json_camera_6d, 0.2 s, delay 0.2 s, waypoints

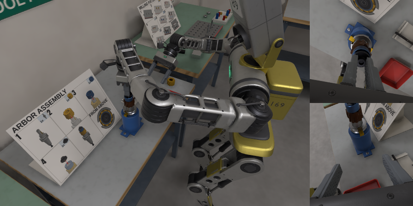R 5 -124 1044, -50 86 2, -76 -46 46, 78. L -116 -51 918, -2 71 70, 19 -69 70, 15. Base. Camera 1642, 1 -72 -70
{"right": {"position": [0.005, -0.124, 1.044], "rotation": [-0.404, -0.214, -0.890, -0.764, -0.457, 0.456], "gripper": 0.078}, "left": {"position": [-0.116, -0.051, 0.918], "rotation": [-0.982, -0.143, 0.121, 0.186, -0.688, 0.702], "gripper": 0.015}, "base": [0.000, 0.000, 0.000]}

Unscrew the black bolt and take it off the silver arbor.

{"right": {"position": [0.005, -0.124, 1.044], "rotation": [-0.403, -0.211, -0.891, -0.766, -0.455, 0.454], "gripper": 0.078}, "left": {"position": [-0.114, -0.051, 0.918], "rotation": [-0.755, 0.454, -0.474, -0.656, -0.534, 0.534], "gripper": 0.000}, "base": [-0.001, 0.000, 0.000]}
